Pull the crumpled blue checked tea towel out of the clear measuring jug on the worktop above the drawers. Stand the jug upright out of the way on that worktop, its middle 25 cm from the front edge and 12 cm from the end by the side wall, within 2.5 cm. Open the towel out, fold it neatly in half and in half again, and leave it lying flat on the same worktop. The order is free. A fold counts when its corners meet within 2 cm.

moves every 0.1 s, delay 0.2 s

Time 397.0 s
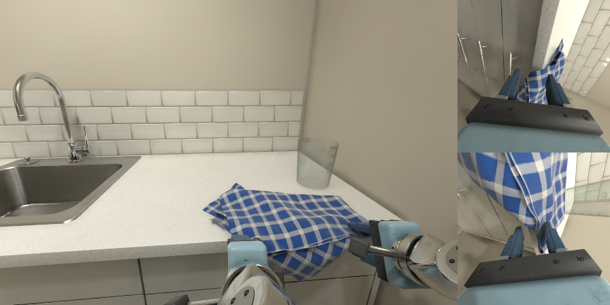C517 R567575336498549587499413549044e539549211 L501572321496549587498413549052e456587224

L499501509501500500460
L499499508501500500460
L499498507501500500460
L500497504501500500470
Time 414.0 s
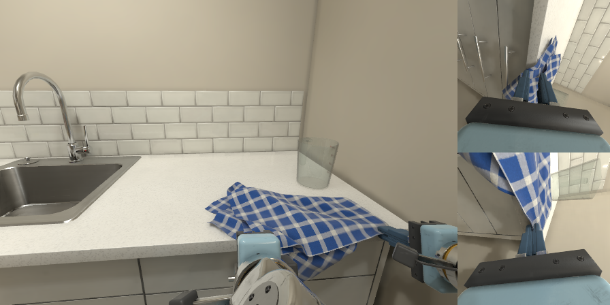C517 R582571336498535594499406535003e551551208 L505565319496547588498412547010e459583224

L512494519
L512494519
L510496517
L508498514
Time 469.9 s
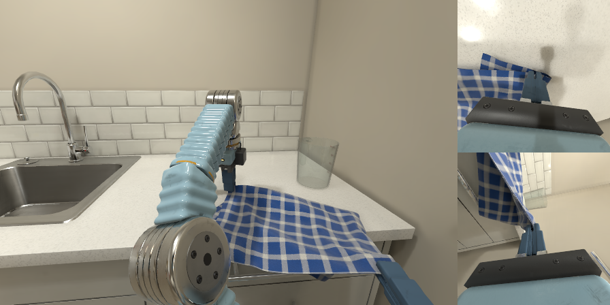C517 R555560304512492599499400492003e588568176 L498563371506599516532483593003e482549296

L498495497
L497492495
L496489494
L496487492
L496486491
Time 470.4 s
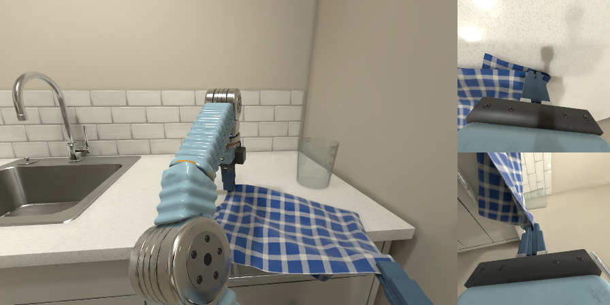C517 R555560304512491599499400492003e588568176 L497561370506599516532483593003e482548296

L496486492
L496488493
L497491494
L497494496
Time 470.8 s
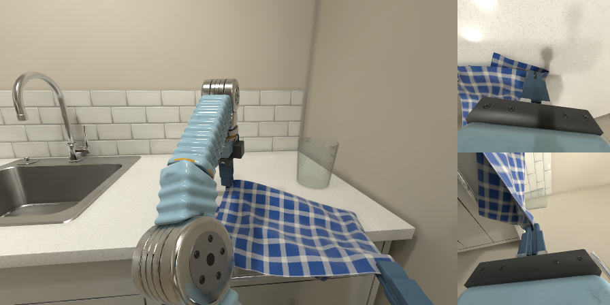C517 R555560304512491599499400492003e588568176 L496556367506598516532483593003e483548296

L498496498
hold
hold
hold
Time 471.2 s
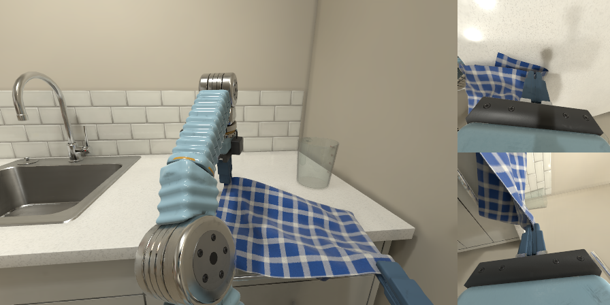C517 R555560304512492599499400492003e588568176 L495555366506599516532483593003e484548296

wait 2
L500501498
L500503498
L499507498
L499511498
L500515497
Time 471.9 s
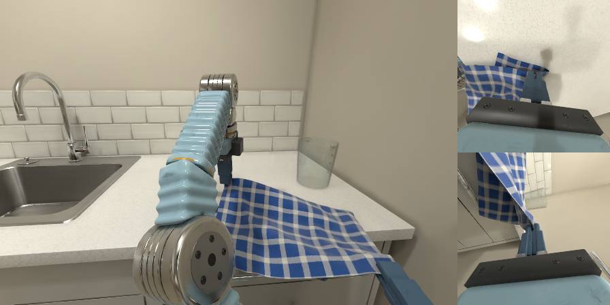C517 R555560304512492599499400492003e588568176 L495556366505599516532483593003e482548295

L500516497
L500515498
L499513498
L499509498
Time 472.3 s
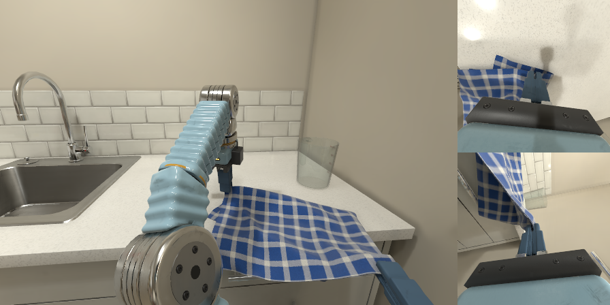C517 R555560304512492599499400492003e588568176 L496563366505599516532483593003e477549291

L499505498500500500527
L500502499
hold
hold
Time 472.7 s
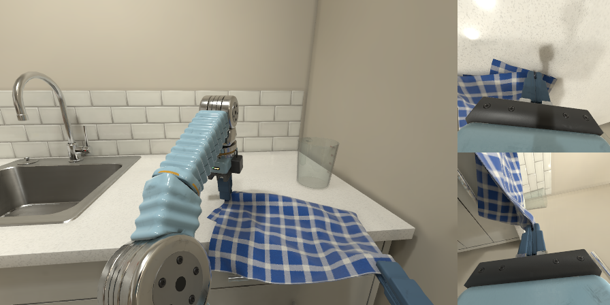C517 R555560304512492599499400492003e588568176 L496566365505599516532483593017e476550289

L499498499500500500510
L499496499
L499495499
L499492500
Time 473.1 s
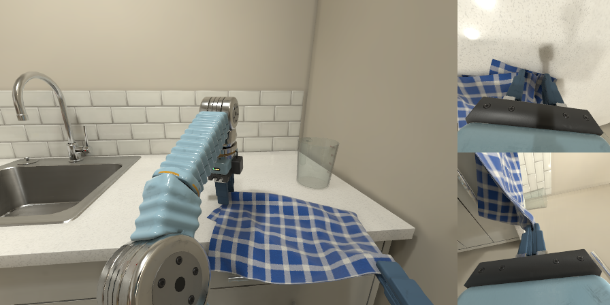C517 R555560304512492599499400492003e588568176 L495567365505599516532483593040e476550290

L499489501
L500487503500502499500
L501486505500503499500
L502486508501504500500
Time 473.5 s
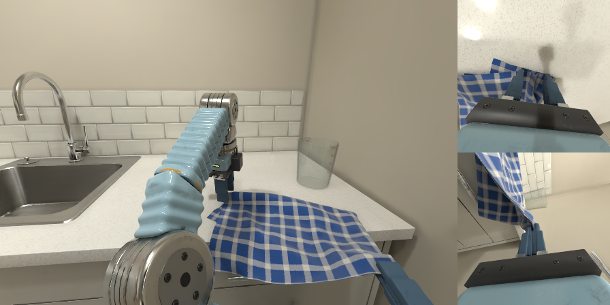C517 R555560304512491599499400492003e588568176 L495564366506599516532483593040e478549292

L504487510501504501500
L504489510500505500500
L504491509500505500500
L503493507
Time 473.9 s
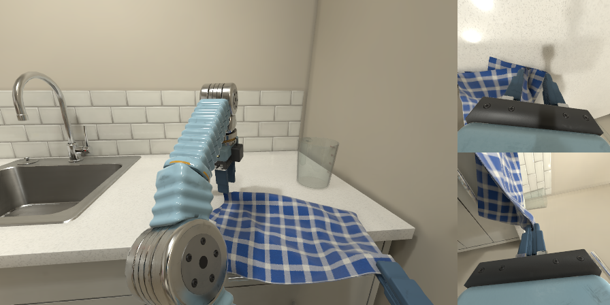C517 R555560304512492599499400492003e588568176 L497559370507598516537483591040e483549298

L502495504500502500500
L500497502500501500500
hold
L499498499
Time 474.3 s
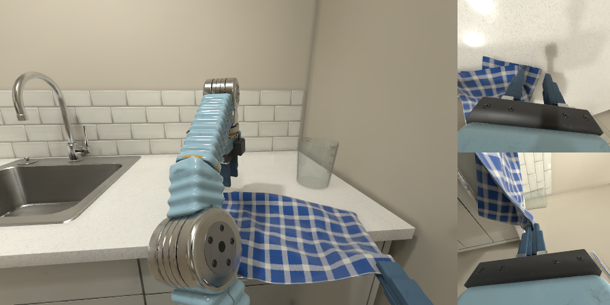C517 R555560304512492599499400492003e588568176 L498557372508599515541483590040e486549302

hold
hold
L498498496502500499500
L496496492503499498503
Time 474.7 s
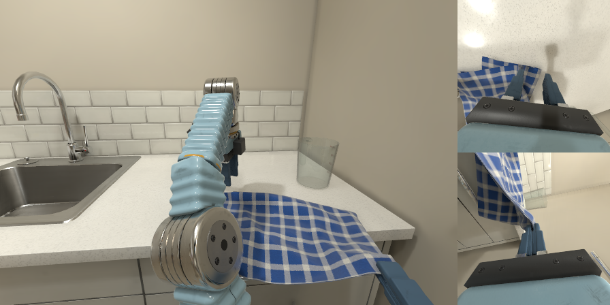C517 R555560304512491599499400492003e588568176 L498557372507599515541483589040e486549301

L494493484506498497500
L492491479508497497503
L490489473510497496500
L489487470511497495500
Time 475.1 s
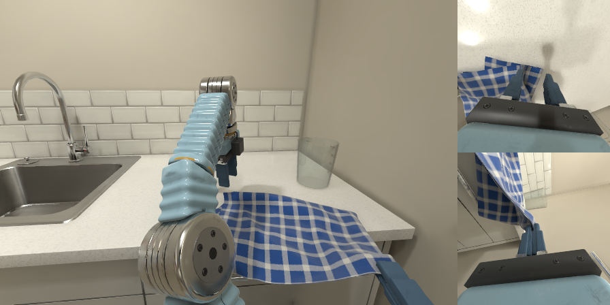C517 R555560304512492599499400492003e588568176 L496555369510597521539476589044e479549293

L489487467513497494500
L489487466513496495504
L489489467513496495500
L490491467513497495500
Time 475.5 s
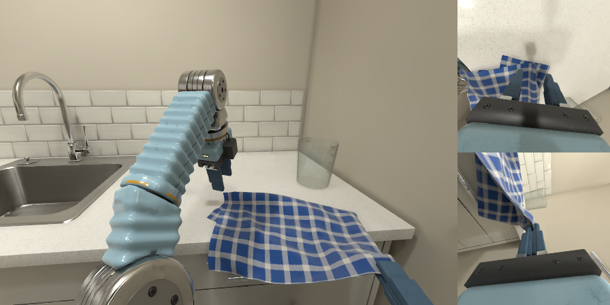C517 R555560304512491599499400492003e588568176 L492551357514591538533460585048e468553276

L491495467513497495500
L492498466513496495500
L493501466513496495500
L494503466514497495503
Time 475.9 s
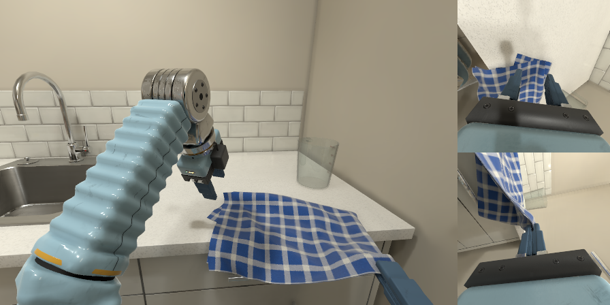C517 R555560304512491599499400492003e588568177 L489549344518582555525442578048e460561259

L494504466514497496500
L494505467514497496500
L496507468513497496500
L497510471512497497500
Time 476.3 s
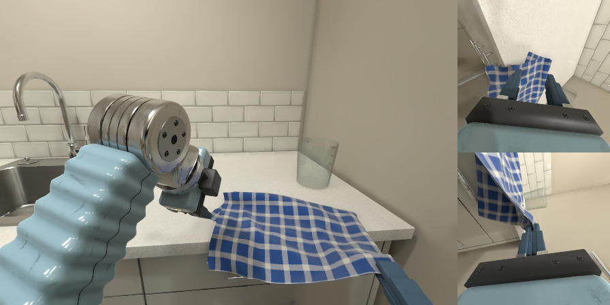C517 R555560304512491599499400492003e588568177 L486550331519568571518427566051e454574241

L498511477509497498500
L499511484506498498500
L502512488504500499500e479526509
L503514488504499499500e454534551
